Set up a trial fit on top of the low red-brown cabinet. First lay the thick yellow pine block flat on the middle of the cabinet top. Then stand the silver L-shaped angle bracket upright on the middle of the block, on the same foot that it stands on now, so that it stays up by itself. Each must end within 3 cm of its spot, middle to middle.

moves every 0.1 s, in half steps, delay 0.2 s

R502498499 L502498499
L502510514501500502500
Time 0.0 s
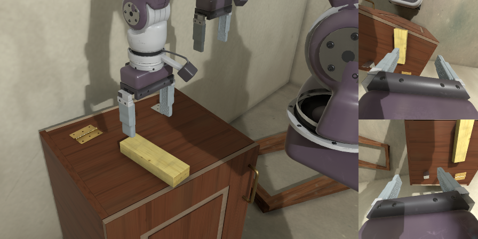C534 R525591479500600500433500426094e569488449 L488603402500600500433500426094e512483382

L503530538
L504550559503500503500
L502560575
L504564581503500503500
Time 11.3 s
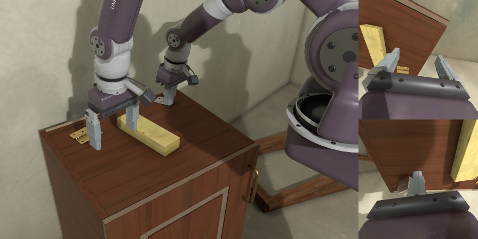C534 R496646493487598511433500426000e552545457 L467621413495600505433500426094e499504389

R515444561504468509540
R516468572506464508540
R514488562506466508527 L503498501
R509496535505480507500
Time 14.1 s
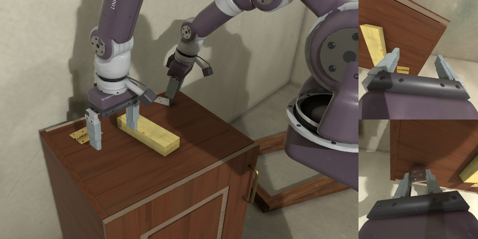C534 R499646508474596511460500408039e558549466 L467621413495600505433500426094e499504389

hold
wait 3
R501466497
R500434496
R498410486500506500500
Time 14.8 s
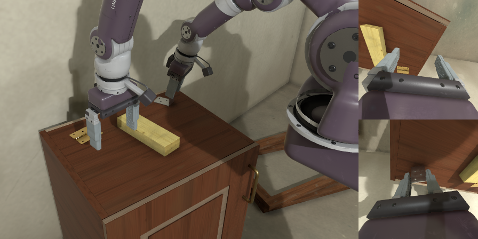C534 R499645508475596511460500408039e558547466 L467621413495600505433500426094e499504389

R497410468500514500500
R488434438499516498500
R479466411499516498500
R475488397500516500500
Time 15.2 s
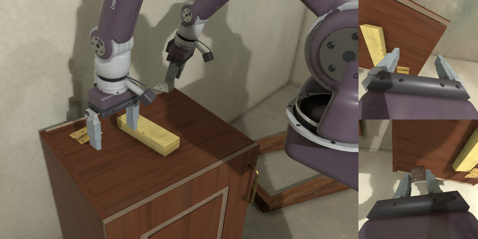C534 R498628504475596513454500411039e556528462 L468621413495600505433500426094e499504389

R476496395498518501500
R476498395498518501500
R476498395498516501500
R478500394499516498500
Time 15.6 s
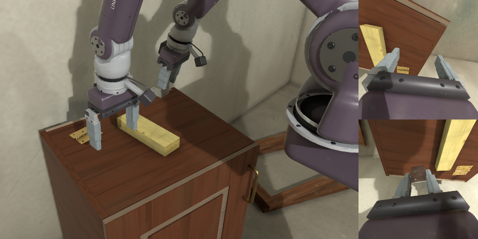C534 R493626482477596516443500418039e551522448 L467621413495600505433500426094e499504389

R481502401500516500500
R486512423498512501500
R493520449498508501500
R498514475
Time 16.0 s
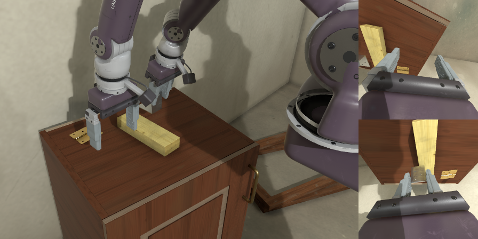C534 R488627461479596519434501425039e547522436 L467621413495600505433500426094e499504389

hold
hold
hold
R502516499
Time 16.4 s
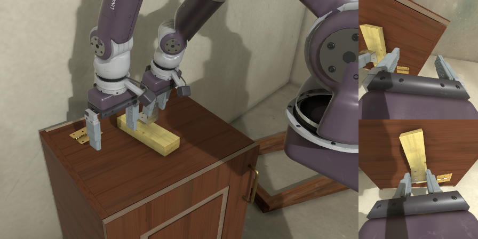C534 R487629456480596519432500427039e546524434 L467621413495600505433500426094e499504389

R502532499
R502534499
R502524499
R502518499
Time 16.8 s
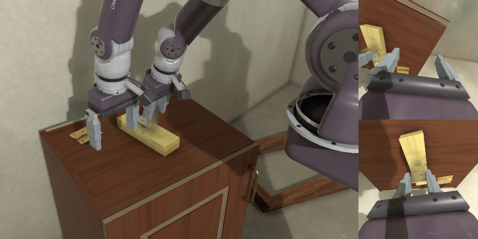C534 R487634456480596519432500427039e545529434 L467621413495600505433500426094e499504389

R503512501
hold
hold
R504506500
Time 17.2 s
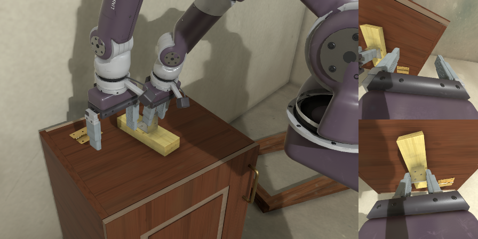C534 R487637456479596519432500427039e545531434 L468621413495600505433500426094e499504389

hold
R504506500500500500540
R504506500500500500540
R504506500500500500540
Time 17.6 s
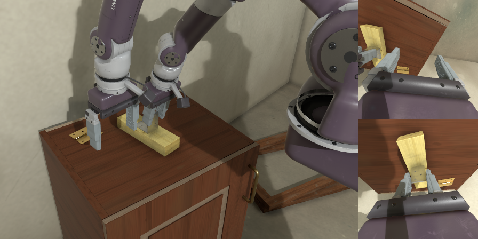C534 R487637456479596519432500427039e545531434 L467621413495600505433500426094e499504389

R503498501500500500522
hold
hold
R502492499
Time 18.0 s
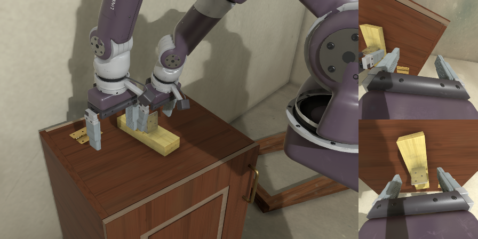C534 R487638456480596519432500427094e545532434 L467621413495600505433500426094e499504389

R500468500
R502440499
R512420497
R525412493
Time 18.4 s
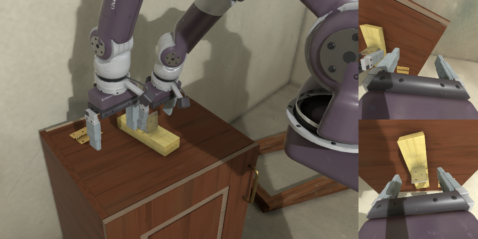C534 R487634456480596519432500427094e546526434 L467621413495600505433500426094e499504389

R545418487
R560430483
R561448485
R551464487
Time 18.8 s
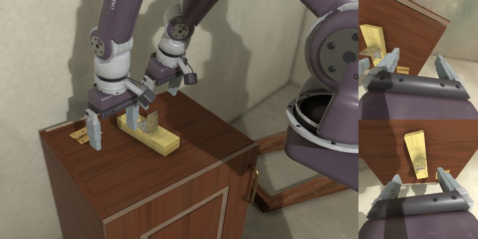C534 R493617454479596519432500427094e553508432 L467621413495600505433500426094e499504389

R532480493
hold
hold
hold
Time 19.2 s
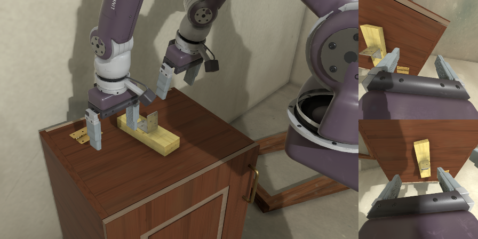C534 R502610452479596519432500427094e557501431 L467621413495600505433500426094e499504389

hold
hold
hold
hold
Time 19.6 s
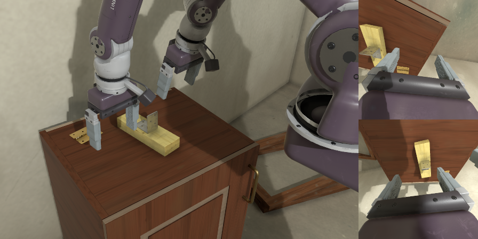C534 R501610452480596519432500427094e557501431 L467621413495600505433500426094e499504389

hold
hold
hold
hold
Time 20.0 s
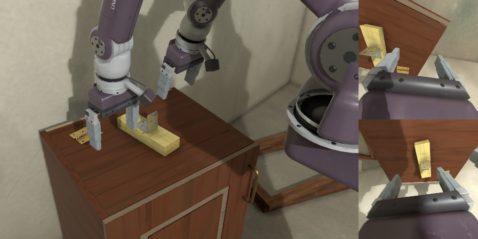C534 R501610452480596519432500427094e557501431 L467621413495600505433500426094e499504389

hold
hold
hold
hold
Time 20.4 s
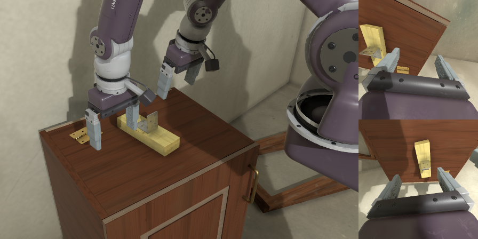C534 R501610452480596519432500427094e557501431 L467621413495600505433500426094e499504389

done
